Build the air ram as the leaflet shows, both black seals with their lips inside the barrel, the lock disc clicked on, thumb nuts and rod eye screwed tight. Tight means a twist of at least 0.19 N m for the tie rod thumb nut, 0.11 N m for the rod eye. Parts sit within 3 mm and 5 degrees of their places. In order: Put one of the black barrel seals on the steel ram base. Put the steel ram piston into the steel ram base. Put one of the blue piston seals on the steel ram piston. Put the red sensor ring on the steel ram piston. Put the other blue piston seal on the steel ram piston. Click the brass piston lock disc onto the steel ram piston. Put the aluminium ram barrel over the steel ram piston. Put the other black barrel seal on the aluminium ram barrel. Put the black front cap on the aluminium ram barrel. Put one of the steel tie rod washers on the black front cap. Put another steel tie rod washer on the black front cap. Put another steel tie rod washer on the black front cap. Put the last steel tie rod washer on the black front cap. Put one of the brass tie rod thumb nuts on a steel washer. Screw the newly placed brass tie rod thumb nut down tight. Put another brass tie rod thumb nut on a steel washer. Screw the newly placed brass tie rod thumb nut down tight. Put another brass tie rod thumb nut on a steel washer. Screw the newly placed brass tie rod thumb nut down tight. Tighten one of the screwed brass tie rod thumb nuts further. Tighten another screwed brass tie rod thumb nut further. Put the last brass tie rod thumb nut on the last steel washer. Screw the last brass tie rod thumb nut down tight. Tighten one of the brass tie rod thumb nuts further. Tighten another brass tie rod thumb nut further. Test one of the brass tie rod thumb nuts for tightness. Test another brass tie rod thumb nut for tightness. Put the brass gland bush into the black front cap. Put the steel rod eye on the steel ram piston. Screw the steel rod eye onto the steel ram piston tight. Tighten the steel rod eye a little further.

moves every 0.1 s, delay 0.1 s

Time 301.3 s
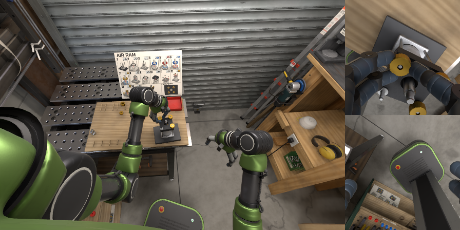C557 R549669310500600500568500427109t500436646i512562647m488563647e554658223 L483676360500600499585500552012t500515644i512483647m488489645e452656274

L499498501501505500500
L499499500501510500500
L498499500500514500500
L499499501500515500500
L499499501500515500500
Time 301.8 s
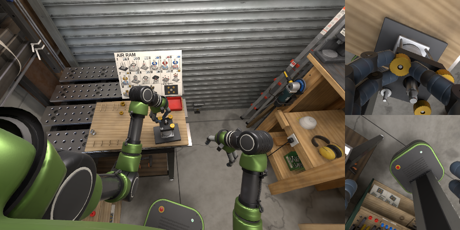C557 R549669310500600500568500427109t500436646i512562647m488563647e554658223 L483676360500600500590500543012t500515644i512483647m488489645e452656275

L499498500500515500500i500525489m500513494
hold
L499498501500506500500
hold
hold
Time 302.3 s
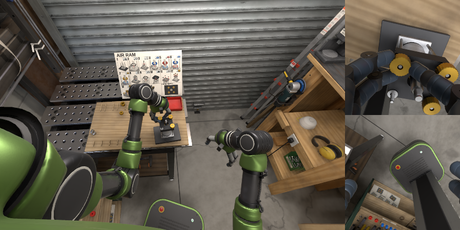C557 R549669310500600500568500427109t500436646i512562647m488563647e554658223 L483676359500600499596500528012t500515644i512482647m488489645e452655277

hold
L499499501501506500500
L499499501501512500500
L499499501501517499500
L499498501500519499500
L499498501500519500500
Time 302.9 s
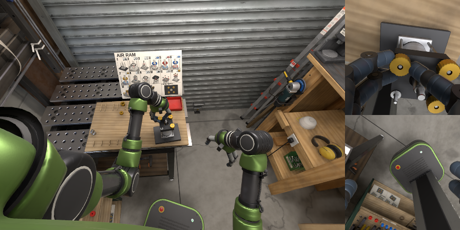C557 R549669310500600500568500427109t500436646i512562647m488563647e554658223 L483676360500600500598500517012t500515644i512482647m488489645e452655279

L500498501500518500500
L500499501500513500500
hold
hold
Li500526488
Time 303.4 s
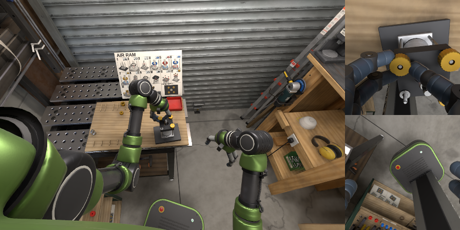C557 R549669310500600500568500427109t500436646i512562647m488563647e554658223 L483676359500600500600500496012t500515644i512482647m488489645e453654282

hold
hold
L500500499500500500500
hold
hold
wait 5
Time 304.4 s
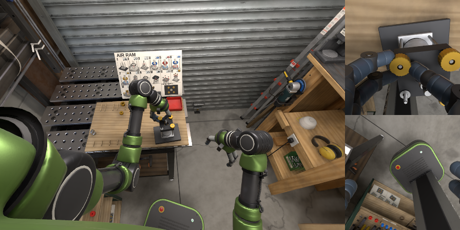C557 R549669310500600500568500427109t500436646i512562647m488563647e554658223 L483676359500600500600500496012t500515644i512482647m488489645e453654282

Lt500484493i500519492m500508497
Lt500495498i500506498m500503499
Lt500501500i500499500m500499500
Lt500502500i500498500m500498500
Lt500503500i500498500m500497500
Lt500504500i500497500m500495500
Lt500505501i500497500m500491501
Lm500491501
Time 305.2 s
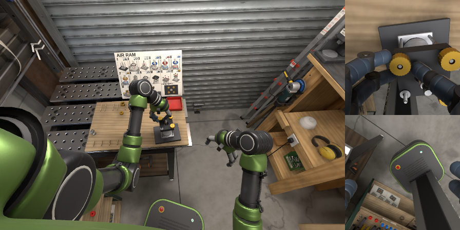C557 R549669310500600500568500427109t500436646i512562647m488563647e554658223 L483677359500600499600500495020t500519644i512478647m488485645e452654282

Lt500503501i500500499m500494501
Lm500498500
L500498498i500501500
L500493499
L500488500501499500500
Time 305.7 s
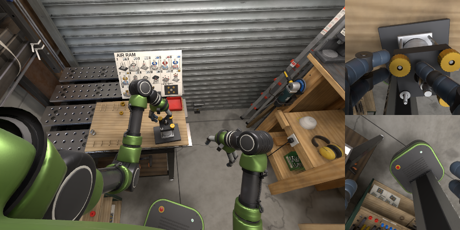C557 R549669309500600500568500427109t500436646i512562647m488563647e554658223 L483676359500600499600500495029t500523646i512477646m488477646e452654282

L502480500501495500500
L504476497500490500500
L509478493500484500500
L513483490500480500500
L515489488500477500500
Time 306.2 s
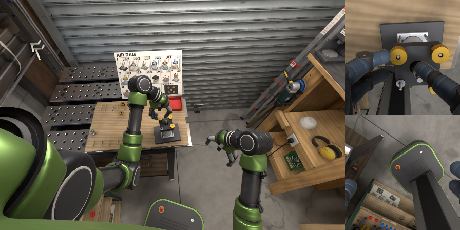C557 R549669309500600500568500427109t500436646i512562647m488563647e554658223 L484669359500600500600500505029t500523646i512478647m488477646e453654283

L516492488500477500500
L516496487500476500500
L516498488500476500500
L516499488501476500500
L516501488501477499500
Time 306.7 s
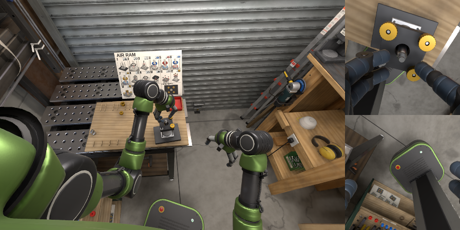C557 R549669309500600500568500427109t500436646i512562647m488563647e554658223 L491666354499600499591501543029t500523646i512478647m488477646e454656275

L516504487501477500500
L516508488500477500500
L513511490500479500500
L509513493500483500500
L505509495
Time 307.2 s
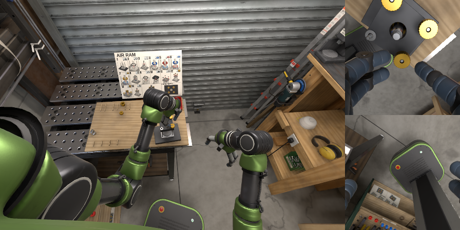C557 R549669310500600500568500427109t500436646i512562647m488563647e554658223 L497668350500600500573501568029t500523646i512478647m488477646e454657270

hold
L500501498501499500500
hold
hold
L500500499
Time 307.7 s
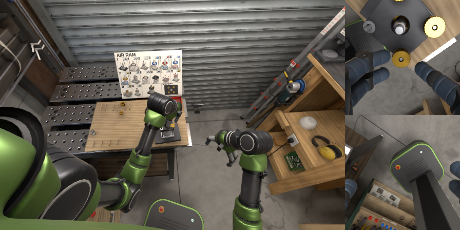C557 R549669310500600500568500427109t500436646i512562647m488563647e554658223 L499671348500600500567500574029t500523646i512478647m488477646e454657267

L499505500500500499500
L499511500
L498514500
L499513499
L500508499
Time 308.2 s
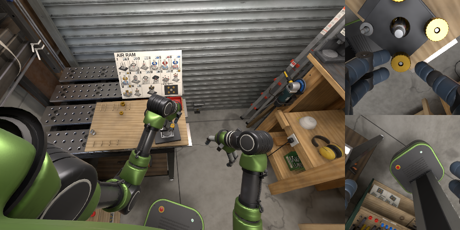C557 R549669310500600500568500427109t500436646i512562647m488563647e554658223 L498674349500600500567500574029t500523646i512478647m488477646e453657266

hold
L500501499
hold
hold
Lt500495500i500506500m500504501
L500500499500501501500
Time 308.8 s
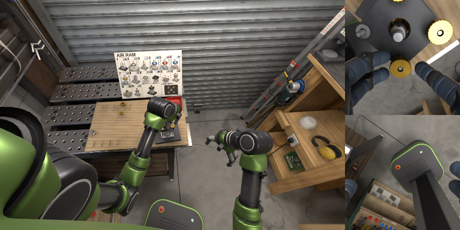C557 R549669310500600500568500427109t500436646i512562647m488563647e554658223 L499676349500600500567500574029t500523646i512478647m488477646e452657265

Lt500495500i500506500m500504500
Lt500495500i500506500m500506500
Lt500495500i500501500m500506500
Lt500499500i500502499m500501500
Lt500490496i500510497m500507497
Lt500482491i500516493m500513494
L499499499500501500500t500481491i500517493m500515494
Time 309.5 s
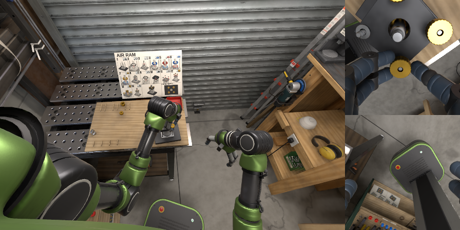C557 R549669310500600500568500427109t500436646i512562647m488563647e554658223 L499676349500600500568500574017t500517646i512483647m488483647e453657266

hold
L499499499500503500500t500480491i500518493m500516494
L499499498500505500500t500477489i500520492m500518493
L499499498500510500500t500482492i500516494m500514495
L499499499500513500500
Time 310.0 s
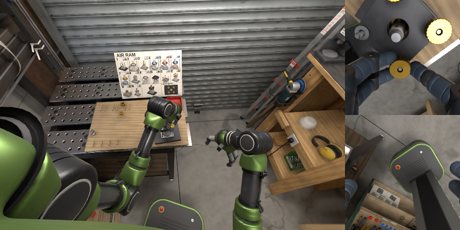C557 R549669309500600500568500427109t500436646i512562647m488563647e554658223 L498677349499600500570501571014t500515645i512485647m488484646e453657266

L500498499500517499500t500481491i500517493m500514494
L500498498500520499500t500478489i500518492m500516493
L500498498500521500500t500476488i500520491m500518492
L500499499500522500500t500475487i500522491m500519492
L499499499500523500500
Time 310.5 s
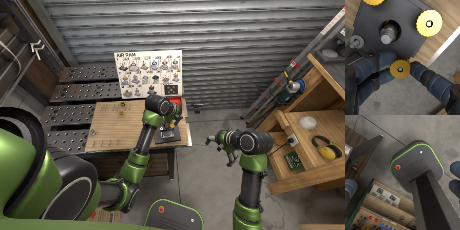C557 R549669309500600500568500427109t500436646i512562647m488563647e554658223 L499676349499600500587501549013t500515645i512485647m488485646e453657268

L499498498500524499500
L499498499500518500500
hold
hold
hold
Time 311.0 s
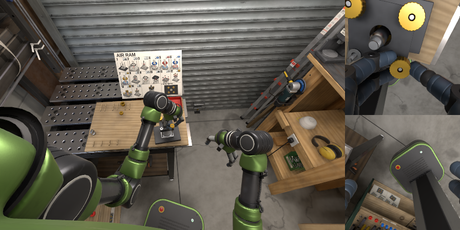C557 R549669309500600500568500427109t500436646i512562647m488563647e554658223 L499676348499600500597501526013t500515645i512485647m488485646e454656271

hold
L499499499500499499500t500487495i500511496m500510497
L499499499500496499500t500499500i500501500m500501500
L499499499500483500500t500502500i500499500m500499500
L499499499500470500500t500502500i500498500m500497500
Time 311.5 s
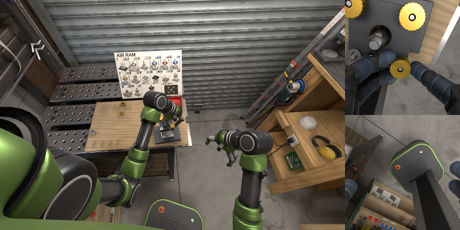C557 R549669309500600500568500427109t500436646i512562647m488563647e554658223 L499676349500600500596500529016t500517645i512484647m488484647e454656271

L499499499500459500500t500503499i500496499m500497499
L500499499501457500500m500497499
L500499499501468500500t500502500i500497500m500498500
Lt500501500
Lt500501500i500498500m500499500
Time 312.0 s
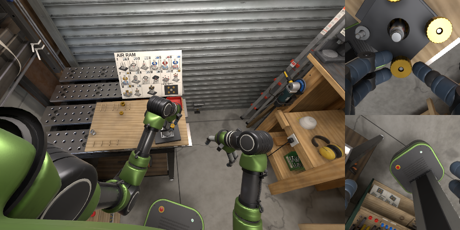C557 R549669310500600500568500427109t500436646i512562647m488563647e554658223 L499676349500600500569500573024t500521645i512480647m488480646e453657266

Lt500501500i500499500m500499500
hold
Lt500501501
Lt500497501i500505500m500504501
L500500499m500504500
Lt500495500i500505500m500505500
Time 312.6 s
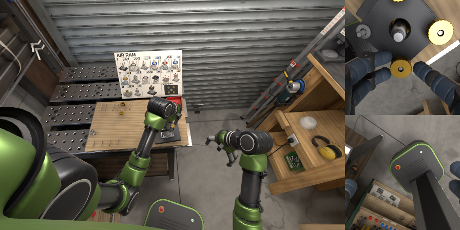C557 R549669310500600500568500427109t500436646i512562647m488563647e554658223 L499676349500600500567500574023t500520646i512481647m488481647e453657265

Lt500494500i500505500m500505500
Lt500497500i500501500m500505500
Lt500495498i500505499m500504499
L500500499501501500500t500485493i500512495m500511495
Lt500477488i500519492m500517492
Lt500479489
L499499499500501500500t500479490m500517493
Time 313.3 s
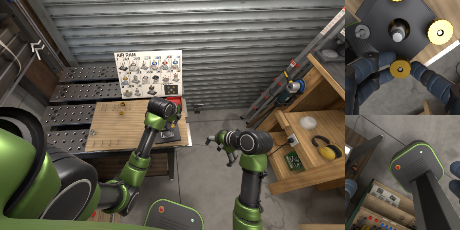C557 R549669310500600500568500427109t500436646i512562647m488563647e554658223 L499677349500600500568500574014t500515645i512484647m488485646e453657265

L499498499500502500500t500478490i500520492m500518493
L499498499500504500500t500476488i500521491m500520492
L500498499500508500500
L500499499500512500500
L500499499500515500500m500520491
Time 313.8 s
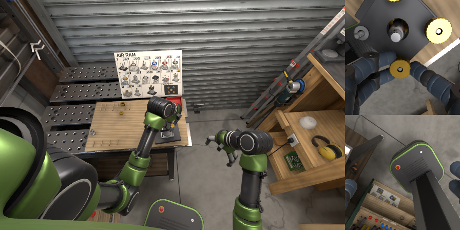C557 R549669309500600500568500427109t500436646i512562647m488563647e554658223 L498676349499600500571500570013t500515645i512484647m488485646e452657266

L499499499500518500500
L500498499501521499500
L500498499501522499500
L500499499500523499500
L499499499500524500500
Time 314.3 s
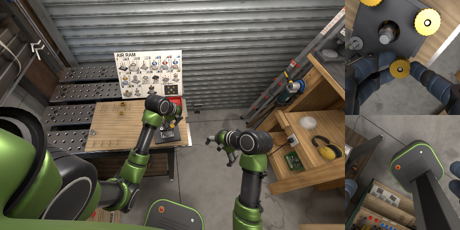C557 R549669309500600500568500427109t500436646i512562647m488563647e554658223 L499677349500600501587500549013t500515645i512484647m488485646e453657267

L499498499500521500500
L500498499500514500500
hold
hold
hold
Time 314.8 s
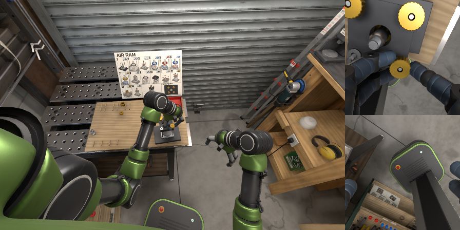C557 R549669309500600500568500427109t500436646i512562647m488563647e554658223 L499677348500600500597500526013t500515645i512484647m488485646e454657270

hold
L499499499500499500500t500482492i500517494m500515494
L499499499500496500500t500494498i500506498m500505498
L499499499500484500500t500501500i500499500m500499500
L499499500500470500500t500502500i500498500m500498500
L499499500500459500500t500503500i500497500m500497500
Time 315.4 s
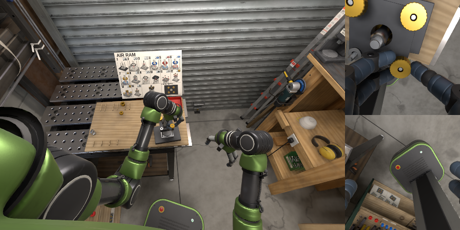C557 R549669310500600500568500427109t500436646i512562647m488563647e554658223 L499676349500600500595500532016t500517645i512483647m488484647e453657270

L500499499501457500500t500503500i500496500m500497500
L500499499501469500500m500497500
L500499499501484500500
Lt500501500
Lt500502500m500499500
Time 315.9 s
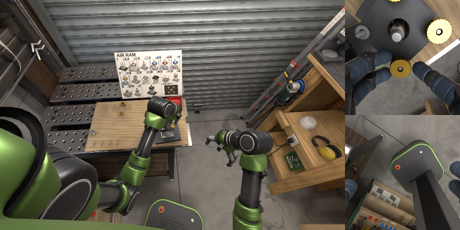C557 R549669310500600500568500427109t500436646i512562647m488563647e554658223 L498676349500600500568500573024t500521645i512479647m488480647e453657266

hold
hold
Lt500495500i500506500m500506500
Lt500495500
Lt500495500i500506500m500506500
Lt500495500i500501499m500501499
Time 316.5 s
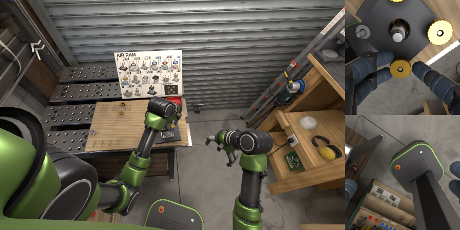C557 R549669310500600500568500427109t500436646i512562647m488563647e554658223 L498676349500600500567500574020t500519645i512482647m488482647e453657265

Lt500491497i500508497m500508497
Lt500482492i500516494m500515494
Lt500476487i500522491m500521491
hold
L500499498500501500500t500477488i500521491m500521491
hold
L500499498500504499500i500521491
L500499498500506499500
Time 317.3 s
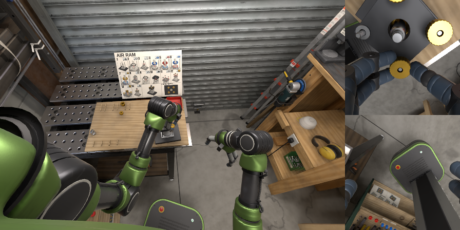C557 R549669309500600500568500427109t500436646i512562647m488563647e554658223 L498676349499600500568500574014t500515644i512484646m488485646e453657265

L500499498500510499500
L500499498501513500500
L500499498501517500500
L500499498500519500500
L500499499500517500500
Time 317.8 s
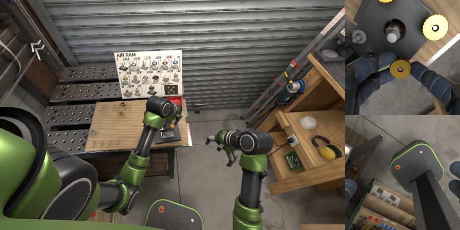C557 R549669309500600500568500427109t500436646i512562647m488563647e554658223 L499676349500600500578500563014t500516644i512484646m488486646e453657266

L499499500500513500500i500522490m500517492
L499499500500509499500
L499498500500508499500
L499498500500508500500
L499499500501509500500
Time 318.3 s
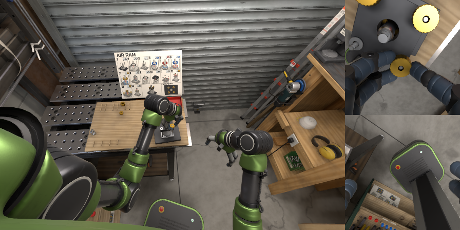C557 R549669310500600500568500427109t500436646i512562647m488563647e554658223 L499676348500600500589500546013t500515644i512483647m488488645e453657268

L499499500501514500500
L499498500500518500500
L499498501500515500500i500524490m500515494
L499498501500509500500
hold
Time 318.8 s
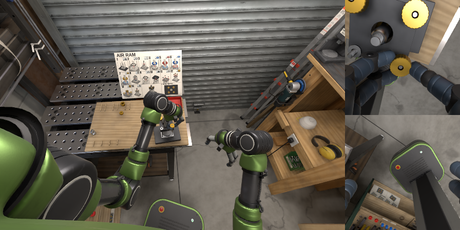C557 R549669310500600500568500427109t500436646i512562647m488563647e554658223 L499677348500600500596500529013t500515644i512483647m488488645e453657270

hold
hold
L499500499500500500500
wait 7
L499499500500500500500t500483493i500518493m500510496
L499498501500497499500t500495498i500505498m500503499
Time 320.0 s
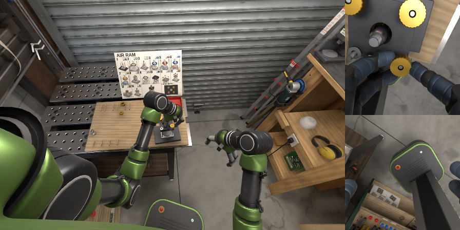C557 R549669310500600500568500427109t500436646i512562647m488563647e554658223 L499677348499600500596501527012t500515644i512483647m488488646e453657270

L499499502500484499500t500501500i500499500m500499500
L499499502501470499500t500502500i500498500m500498500
L499499501501459500500t500503500i500497500m500498500
L499499501501457500500t500503500i500497500m500498500
L499499500501468500500i500497500m500498499
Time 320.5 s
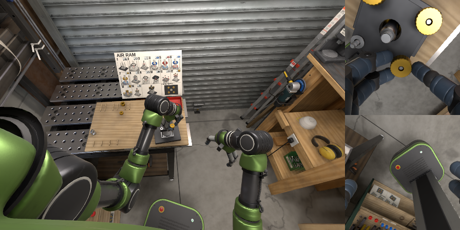C557 R549669310500600500568500427109t500436646i512562647m488563647e554658223 L499676349500600500581500558020t500519645i512480647m488484647e453657268

hold
Lt500499500
hold
Lm500501500
L500500499500500500500
Lt500497501i500506500m500503501
Lm500503501
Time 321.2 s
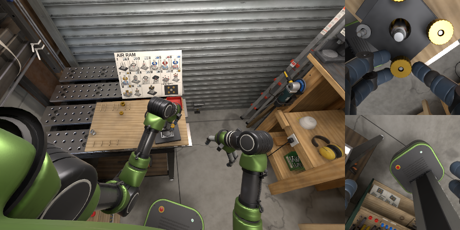C557 R549669310500600500568500427109t500436646i512562647m488563647e554658223 L498676349500600501567500574022t500519645i512478647m488483646e452657265

Lt500496501i500506500m500501501
Lt500501500i500506499m500499500
Lt500495498i500505498m500505498
L500499499499501500500t500486493i500511495m500513495
L500499499t500480491i500515494m500516494
L500499499500501500500t500482492
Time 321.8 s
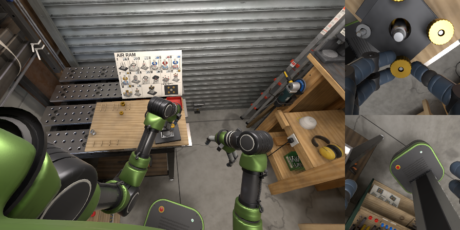C557 R549669310500600500568500427109t500436646i512562647m488563647e554658223 L499676349500600500567500574014t500516645i512484646m488485646e453657265

hold
L500499499501501500500
L500499499500502500500
L500499499500504500500
L500498499500508500500t500481491i500516493m500516493
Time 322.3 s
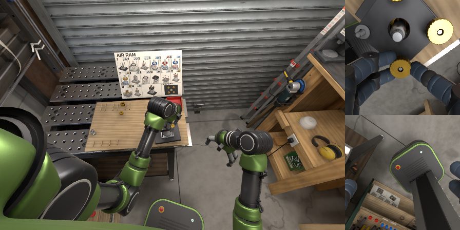C557 R549669310500600500568500427109t500436646i512562647m488563647e554658223 L499676349500600500569500573014t500516644i512484646m488485646e453657265

L500498499500512500500t500478490i500518493m500518493
L500499499500516500500t500476488i500520491m500519491
L500499499500519500500m500519492
L500498499501518500500
L500498499500514500500
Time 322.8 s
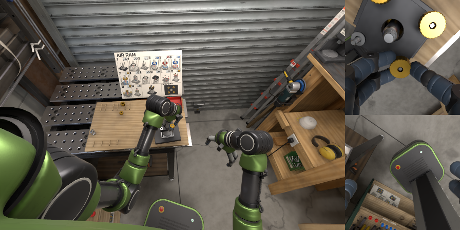C557 R549669310500600500568500427109t500436646i512562647m488563647e554658223 L499677349499600500582501558013t500516644i512484646m488486646e453657267

L500498499500511499500
L500498499500509499500
L500498499500508499500
L500498499500508500500
L500499499500508500500
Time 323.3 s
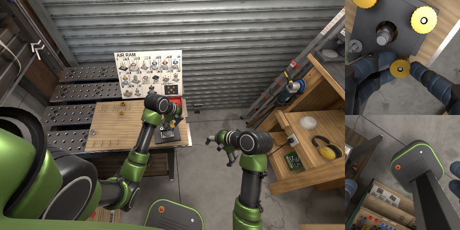C557 R549669309500600500568500427109t500436646i512562647m488563647e554658223 L499676349500600500589500545013t500515644i512484646m488486646e453657268

L500499499501509500500
L500498499501509500500
L500498499500509500500
L500498499500509500500
L500499499500510500500
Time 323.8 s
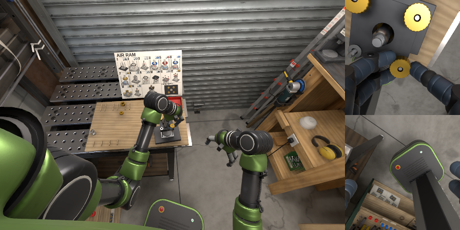C557 R549669310500600500568500427109t500436646i512562647m488563647e554658223 L499676349500600500594500534013t500515644i512484646m488486646e453657269

L500498499500508500500
hold
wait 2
Lt500482492i500516494m500515494
Lt500494497i500506498m500505498
Lt500501500i500499500m500499500
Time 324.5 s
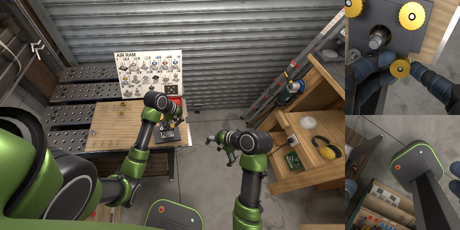C557 R549669309500600500568500427109t500436646i512562647m488563647e554658223 L499676348499600500596501527014t500516644i512484647m488486646e454656271

Lt500502500i500498500m500498500
Lt500503500i500497500m500497500
Lt500504500i500497500m500497500
L499500499500501500500t500504501i500497500m500495500
Lm500494500
